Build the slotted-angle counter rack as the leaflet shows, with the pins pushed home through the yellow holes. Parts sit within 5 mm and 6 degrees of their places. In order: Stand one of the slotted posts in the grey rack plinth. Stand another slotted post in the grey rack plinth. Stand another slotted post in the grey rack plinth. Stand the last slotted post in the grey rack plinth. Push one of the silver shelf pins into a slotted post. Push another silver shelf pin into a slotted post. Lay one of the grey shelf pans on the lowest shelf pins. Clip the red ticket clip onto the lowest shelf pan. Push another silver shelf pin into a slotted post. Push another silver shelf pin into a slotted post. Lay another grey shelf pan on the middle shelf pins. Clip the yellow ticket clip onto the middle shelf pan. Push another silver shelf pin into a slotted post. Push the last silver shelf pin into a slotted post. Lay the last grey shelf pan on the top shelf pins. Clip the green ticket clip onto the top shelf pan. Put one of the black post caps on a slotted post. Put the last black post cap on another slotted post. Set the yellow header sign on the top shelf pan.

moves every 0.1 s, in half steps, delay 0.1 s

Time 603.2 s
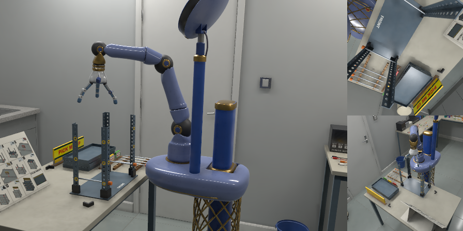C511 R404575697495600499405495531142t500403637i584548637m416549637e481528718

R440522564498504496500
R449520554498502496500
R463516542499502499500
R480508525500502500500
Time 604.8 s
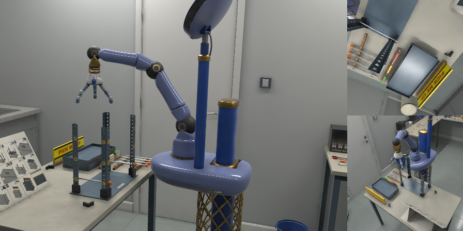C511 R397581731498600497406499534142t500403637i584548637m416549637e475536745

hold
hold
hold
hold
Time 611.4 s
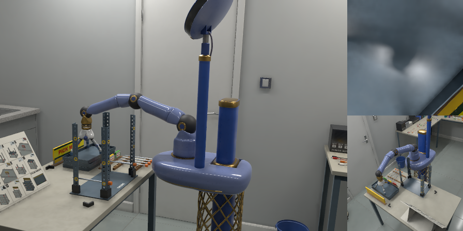C511 R371670784498600498407499536142t500399633i589551634m411550634e447583769

Rt500491493i507504495m493505494
Rt500490492i505505495m494507494
Rt500488490i505506494m494507493
Rt500487489i505507493m494508492
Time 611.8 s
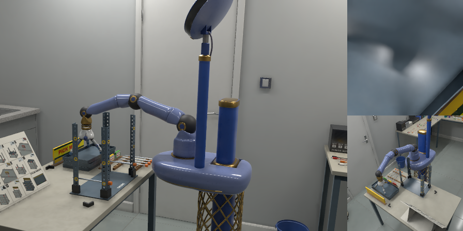C511 R371670784499600498407500536142t500399633i593551632m407550633e447584769

Rt500485488i505508493m494509491
Rt500484486i505509492m494509489
Rt500483485i506509491m494510488
Rt500482484i506510490m494511487
Rt500480483i506511490m493511486
Rt500479482i507512490m493512485
Rt500478480i507512488m493512483
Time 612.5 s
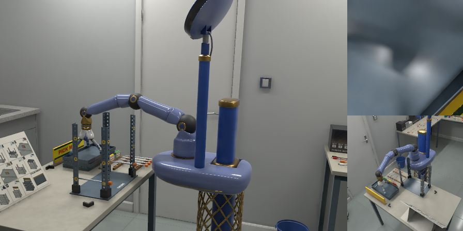C511 R371670784499600498407500536142t500399632i594551631m406550633e447583769

R500494500t500477479i507513488m492513481
R500490500t500476477i508514486m491514479
R500486500t500475476i508514485m492514479
R500486500t500474475i508514485m492515480
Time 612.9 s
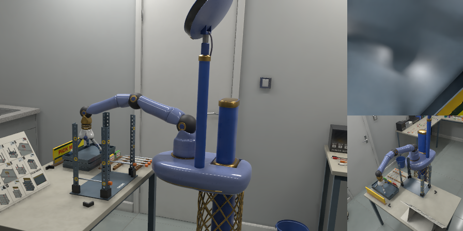C511 R371669784498600498407499536142t500399632i595551632m405550632e447583769

R500486500t500473474i507515484m493515480
R501486499i507515484m493515480
R501488499t500472473i507515483m493516480
Ri507516482m493516480
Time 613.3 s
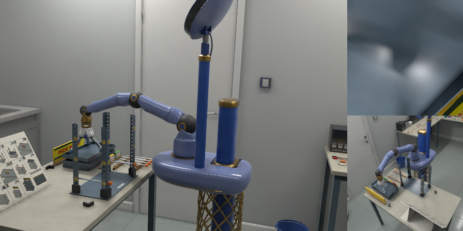C511 R371667784498600498407499536142t500399632i595551631m405550632e448582769

Rt500472472i507516481m493516480
R501496501i506516480m494517479
Rt500471471i505516481m494517480
Ri505516481m494517480
Rt500470470i505517480m494518479
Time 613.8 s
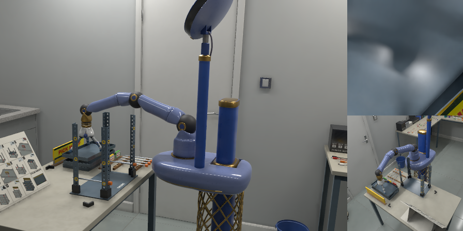C511 R371667785498600498407499536142t500400632i595552631m405551632e448581769

R501486499i505517481m495518480
R504466498t500470469i504517480m495518479
R510442501t500469469i504518480m495519479
R513420507i504518480m495519479
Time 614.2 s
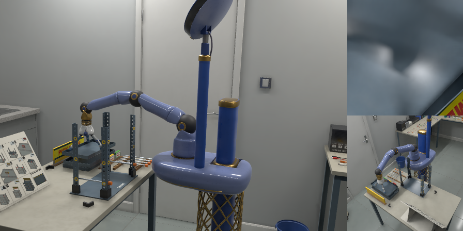C511 R372660785498600498407499536142t500400632i595552631m405551632e450577768

R517410511499500499500i504518480m496519479
R526410513t500468467i504518480m496519479
R535412519t500467466i504518480m496519479
R539412523i503518481m496519480
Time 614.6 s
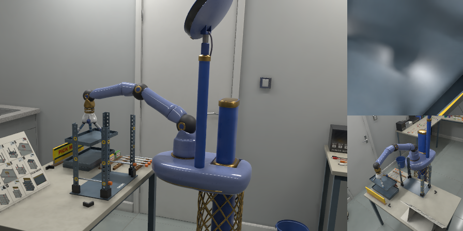C511 R377641788498600498407499536142t500401633i595553631m405552631e456566769

R540416524t500466465i503518480m496519479
R542416525t500466465i503518481m497520480
R543416524t500465464i503518480m497519479
R542416520i503518481m497520480
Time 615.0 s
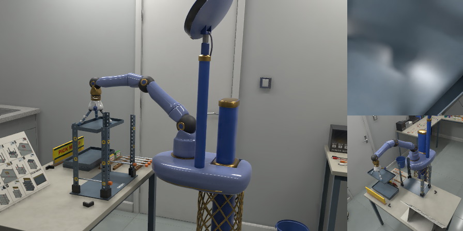C511 R386622793498600498407499536142t500402633i595554630m405553631e464556770

R544418514t500465463i503518480m497520479e533468503
R547416506t500465463i503518480m497520479e537462499
R550416500t500464464i503517481m497519480e538460492
R552420494t500463464i502517482m496518480
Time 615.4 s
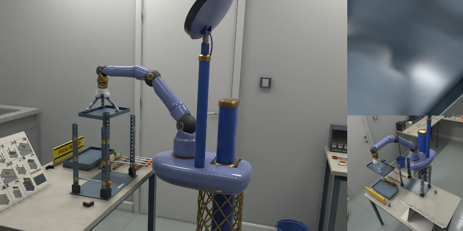C511 R396604795498600498407499536142t500404632i596555629m406555631e472548769

R553420490t500463464i502517482m496518480
R552420483t500463464i502517482m496518480
R543432466i502517482m496518480
R529452440500498497500t500463464i502517481m496518480
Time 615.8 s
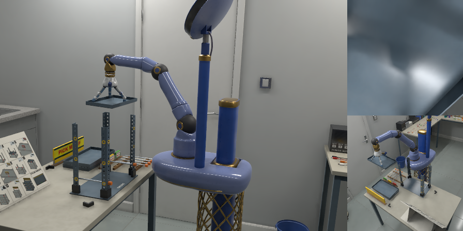C511 R407588791498600498407499536142t500403633i596555630m406555631e482538764

R517472420i502517482m496518480
R508488409t500463464i502517481m496518480
R503496407499498499500i502517481m496518480
R501498405t500463464i502517481m496518480
